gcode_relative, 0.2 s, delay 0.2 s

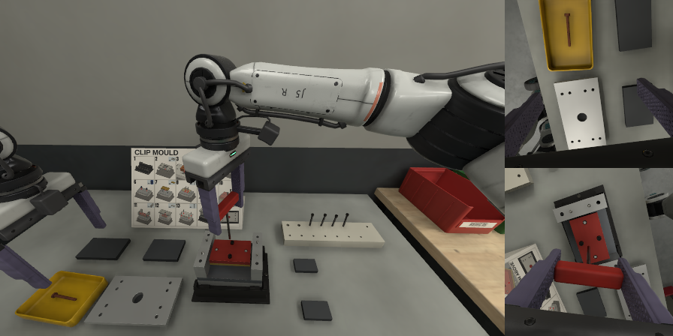R 425 51 251, 0 0 -100, -88 48 0, 75. L 396 399 175, 0 0 -100, 100 -3 0, 128. Base. Camera 160 -1 526, 86 -1 -51, -1 -100 0

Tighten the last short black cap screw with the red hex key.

T1 G91 G1 X-2.4 Y0.4 Z0.0 A-0.1 B0.2 C19.9 S65.4
